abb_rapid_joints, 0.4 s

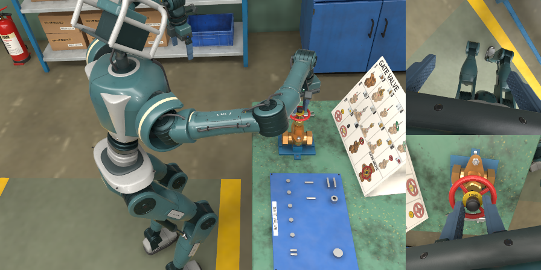R joints 112 47 -112 85 -75 86 142, 519 -289 190, 0 0 -100, -95 30 0, 28. L joints 111 48 -79 126 -63 103 -98, 314 161 287, 0 0 -100, 0 -100 0, 110. Torso joints 372. Base. Camera -250 -1054 1196, 31 62 -72, 84 -53 -9
T_ROB_R: MoveAbsJ [111.7,47.0,-112.0,85.1,-75.0,85.7,142.4], vmax, fine, tool0;
T_ROB_R: g_MoveTo 28.3;
T_ROB_L: MoveAbsJ [110.7,48.0,-79.0,125.8,-62.8,102.5,-97.7], vmax, fine, tool0;
T_ROB_L: g_MoveTo 110.0;
Set_torso [371.8];
Set_base [0.0,0.0,0.0];

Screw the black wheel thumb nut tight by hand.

T_ROB_R: MoveAbsJ [109.9,47.4,-109.4,84.9,-76.3,86.8,92.8], vmax, fine, tool0;
T_ROB_L: MoveAbsJ [110.6,48.0,-79.0,125.8,-62.9,102.5,-97.7], vmax, fine, tool0;
Set_base [-0.2,-0.1,0.0];
